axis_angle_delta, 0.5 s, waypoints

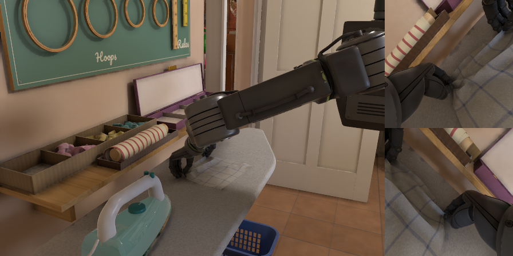R 570 -115 892, 4 1 -100, 100 8 4, 0, tips 14 39 101, 18 47 106, 3 39 102, -11 41 103, -23 42 92. L 563 66 892, 4 -1 -100, -99 14 -4, 0, tips 16 -43 100, 18 -52 106, 4 -44 103, -11 -43 102, -23 -45 92. Base. Camera 37 911 1366, 48 -82 -30, -87 -50 0

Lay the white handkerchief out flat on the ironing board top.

right position: -1.0 0.0 1.5; rotation: -0.17 -0.84 0.52 3.8; thumb: 0.3 2.4 -1.3; index: -0.2 -2.2 -1.0; middle: 0.0 -0.2 -0.1; ring: 0.0 -0.3 0.0; little: 0.0 -0.2 0.0
left position: -0.7 0.0 1.7; rotation: -0.16 -0.97 -0.19 3.1; thumb: 0.1 -1.7 -0.9; index: -0.1 2.0 -0.8; middle: 0.0 0.3 -0.2; ring: 0.0 0.0 0.0; little: 0.0 0.1 0.0
